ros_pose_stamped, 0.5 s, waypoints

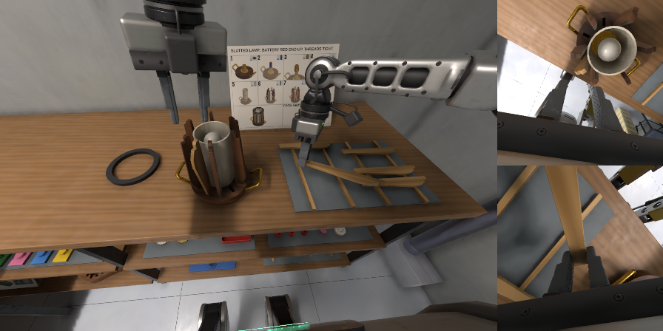R 424 -185 94, -27 5 -96, -79 56 25, 20. L 380 69 275, -3 13 -99, 24 -96 -13, 36. Base. Head -5 48. Camera 119 -7 426, 67 -6 -74, -9 -100 0
right_pose: {position: {x: 0.4241, y: -0.1850, z: 0.0945}, orientation: {x: 0.459, y: -0.877, z: -0.088, w: 0.110}}
right_gripper: {position: 0.0198}
left_pose: {position: {x: 0.3798, y: 0.0693, z: 0.2750}, orientation: {x: -0.990, y: -0.124, z: 0.006, w: 0.065}}
left_gripper: {position: 0.0361}
base: {forward: 0.0000, left: 0.0000, turn_left: 0.000}
head: {pan: -0.088, tilt: 0.836}

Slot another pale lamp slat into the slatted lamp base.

right_pose: {position: {x: 0.4203, y: -0.1939, z: 0.1137}, orientation: {x: 0.295, y: -0.931, z: -0.135, w: 0.169}}
right_gripper: {position: 0.0000}
left_pose: {position: {x: 0.3793, y: 0.0555, z: 0.2796}, orientation: {x: -0.949, y: -0.301, z: 0.026, w: 0.092}}
base: {forward: 0.0001, left: 0.0000, turn_left: 0.000}
